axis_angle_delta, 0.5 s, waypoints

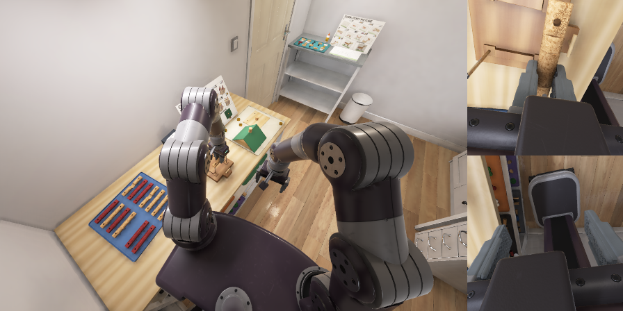R 349 34 251, 0 0 -100, 0 -100 0, 94. L 426 323 142, 0 0 -100, -15 -99 0, 21. Base. Head 26 55. Camera 8 34 889, 52 25 -82, 44 -90 0

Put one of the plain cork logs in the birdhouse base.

right position: 0.0 0.0 0.0; rotation: 0.72 -0.69 -0.07 0.1
left position: -0.1 0.6 -0.6; rotation: 0.11 -0.25 -0.96 1.6; gripper: 1.8
base: 0.0 0.0 0.0
